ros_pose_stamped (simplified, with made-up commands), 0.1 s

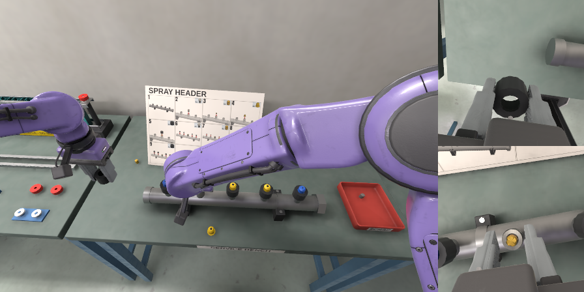R 453 91 125, 47 1 -88, 1 -100 0, 32. L 424 344 182, 0 0 -100, 0 -100 0, 37. Base. Head 5 46. Camera 130 7 628, 69 5 -72, 8 -100 0
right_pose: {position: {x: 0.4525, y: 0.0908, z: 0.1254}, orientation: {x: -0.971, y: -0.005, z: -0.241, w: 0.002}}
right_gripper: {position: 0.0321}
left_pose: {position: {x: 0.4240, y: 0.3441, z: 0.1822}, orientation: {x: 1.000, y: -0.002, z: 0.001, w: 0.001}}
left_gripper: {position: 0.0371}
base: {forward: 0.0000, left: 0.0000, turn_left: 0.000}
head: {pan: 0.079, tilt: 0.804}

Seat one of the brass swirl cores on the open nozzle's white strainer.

right_pose: {position: {x: 0.4467, y: 0.0905, z: 0.1353}, orientation: {x: -0.972, y: -0.005, z: -0.236, w: 0.002}}
right_gripper: {position: 0.0361}
left_pose: {position: {x: 0.4240, y: 0.3440, z: 0.1823}, orientation: {x: 1.000, y: -0.002, z: 0.001, w: 0.001}}
left_gripper: {position: 0.0271}
